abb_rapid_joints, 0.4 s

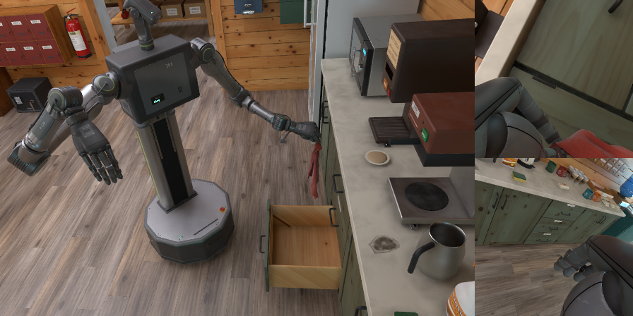R joints 46 71 117 73 -107 38, 568 -451 1246, 0 0 -100, 100 0 0, 114, tips 18 -13 147, 25 124 148, 5 125 149, -15 125 145, -33 123 122. L joints -7 31 94 -33 -44 43, 533 648 736, 23 60 -76, -87 -23 -44, 0, tips 16 -45 149, 20 -61 149, 7 -53 75, -12 -51 66, -26 -50 61. Torso joints 755. Camera 1554 -623 1947, -64 44 -63, 63 77 -10
T_ROB_R: MoveAbsJ [46.0,71.3,116.9,73.4,-106.7,38.3], vmax, fine, tool0;
T_ROB_R: g_MoveTo 114.2;
T_ROB_R: Set_thumb [17.7,-12.6,147.0];
T_ROB_R: Set_index [25.1,124.1,148.4];
T_ROB_R: Set_middle [4.7,124.6,149.1];
T_ROB_R: Set_ring [-14.9,125.1,144.7];
T_ROB_R: Set_little [-33.4,122.9,122.4];
T_ROB_L: MoveAbsJ [-6.8,31.1,94.0,-32.8,-43.8,42.8], vmax, fine, tool0;
T_ROB_L: g_MoveTo 0.0;
T_ROB_L: Set_thumb [15.5,-44.5,148.6];
T_ROB_L: Set_index [19.8,-60.8,149.4];
T_ROB_L: Set_middle [7.4,-53.4,74.7];
T_ROB_L: Set_ring [-12.0,-50.9,66.4];
T_ROB_L: Set_little [-26.2,-49.8,60.5];
Set_torso [754.6];

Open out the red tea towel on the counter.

T_ROB_L: Set_thumb [18.6,-61.1,143.7];
T_ROB_L: Set_index [22.5,-46.0,143.9];
T_ROB_L: Set_middle [7.4,-52.7,75.1];
T_ROB_L: Set_ring [-12.1,-51.1,65.9];
T_ROB_L: Set_little [-25.4,-49.0,61.2];
